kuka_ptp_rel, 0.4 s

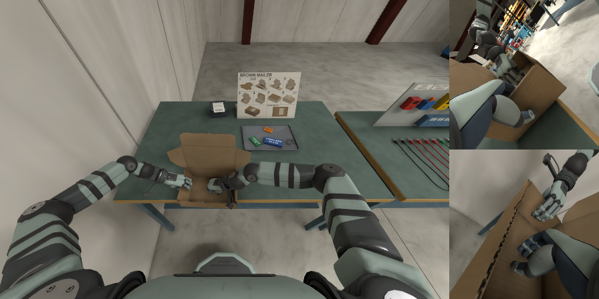R joints 73 23 78 98 34 19 -100, 431 46 875, 5 -1 -100, 34 94 1, 20, tips 13 23 104, 18 56 105, 3 55 105, -11 56 102. L joints 56 55 107 87 54 -27 -153, 441 192 893, 3 -22 -97, 2 98 -22, 18, tips 13 -27 103, 17 -58 105, 3 -58 105, -11 -59 102. Torso joints 830. Base. Head 0 50. Camera 129 1 1559, 64 0 -77, 0 -100 0

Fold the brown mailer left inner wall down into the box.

R: PTP_REL {A1 0.01, A2 0.04, A3 -0.01, A4 0.21, A5 0.01, A6 0.19, A7 0.06}
R: GRIP(20.4)
L: PTP_REL {A1 0.53, A2 0.97, A3 0.21, A4 1.14, A5 0.36, A6 -0.25, A7 0.60}
L: GRIP(0.0)
L: SET_thumb({thumb_x 0.5, thumb_y -3.6, thumb_z -3.0})
L: SET_index({index_x 0.2, index_y 3.1, index_z -1.8})
L: SET_middle({middle_x 0.6, middle_y 1.0, middle_z -0.8})
L: SET_ring({ring_x 0.6, ring_y 2.3, ring_z 0.2})
